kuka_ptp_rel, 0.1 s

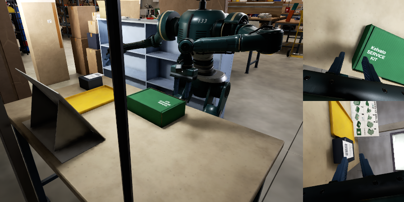R joints -51 45 54 83 -38 65 -4, 289 -587 141, 88 40 -25, 22 13 97, 30. L joints 93 45 -98 112 -94 81 -107, 433 164 153, 8 -1 -100, 8 -100 2, 45. Torso joints 410. Base. Camera 1152 644 527, -66 -61 -43, -68 74 -1

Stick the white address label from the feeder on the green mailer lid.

R: PTP_REL {A1 0.16, A2 0.50, A3 -0.37, A4 -1.59, A5 0.74, A6 0.30, A7 0.55}
L: PTP_REL {A1 0.09, A2 0.63, A3 -0.03, A4 0.06, A5 -0.09, A6 -0.08, A7 -2.52}
L: GRIP(42.5)
